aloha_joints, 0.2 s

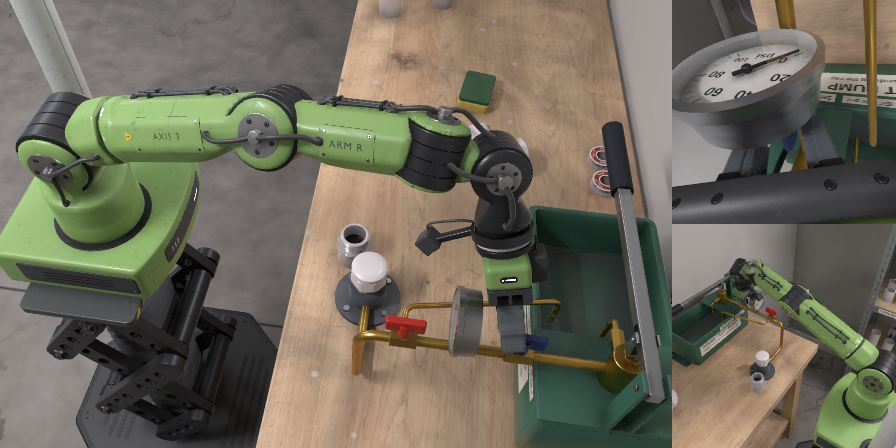R joints 2 66 -31 28 -20 66 6, 640 -156 218, 26 -40 -88, 0 91 -42, 34. Torso joints 305. Camera 480 -538 914, -9 59 -80, 99 15 0
[0.041, 1.160, -0.547, 0.492, -0.353, 1.153, 0.110, 0.36, 0.305]

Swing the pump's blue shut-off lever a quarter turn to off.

[0.043, 1.161, -0.543, 0.485, -0.350, 1.161, 0.107, 0.30, 0.305]
